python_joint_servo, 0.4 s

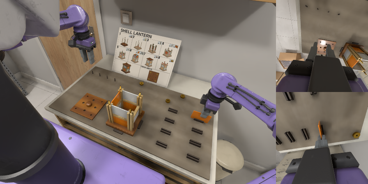R joints 122 48 49 91 -43 -89 -30, 549 -294 68, 0 0 -100, 100 -1 0, 2. L joints 141 52 47 88 -25 -113 62, 521 342 215, 0 0 -100, 0 -100 0, 32. Torso joints 724. Base. Camera 39 -136 626, 65 26 -71, 40 -92 3
right.servo_j([2.125, 0.836, 0.861, 1.585, -0.742, -1.555, -0.531])
right.gripper.move(0.002)
left.servo_j([2.456, 0.910, 0.828, 1.542, -0.431, -1.966, 1.090])
left.gripper.move(0.032)
torso.move(0.724)
base.move(0.000, 0.000, 0.000)

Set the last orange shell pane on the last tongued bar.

right.servo_j([2.253, 0.813, 0.868, 1.624, -0.621, -1.669, -0.331])
right.gripper.move(0.000)
left.servo_j([2.455, 0.911, 0.828, 1.542, -0.432, -1.965, 1.089])
